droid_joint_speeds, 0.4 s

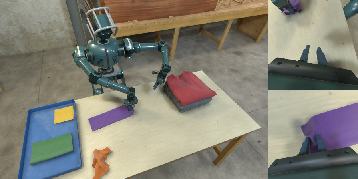R joints 89 -14 -120 59 -76 67 66, 462 97 813, 1 -5 -100, 8 -100 5, 24. L joints 79 84 -87 106 -69 74 -103, 384 356 927, 0 -42 -91, -87 45 -21, 26. Torso joints 388. Base. Camera 1324 -170 1938, -67 24 -70, 33 94 0

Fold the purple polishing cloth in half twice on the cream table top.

[0.01, 0.00, -0.01, 0.01, 0.00, 0.02, 0.02, 0.85, 0.00, 0.00, 0.00, 0.00, 0.00, 0.00, 0.00, 0.76, 0.000, 0.000, 0.000, 0.000]
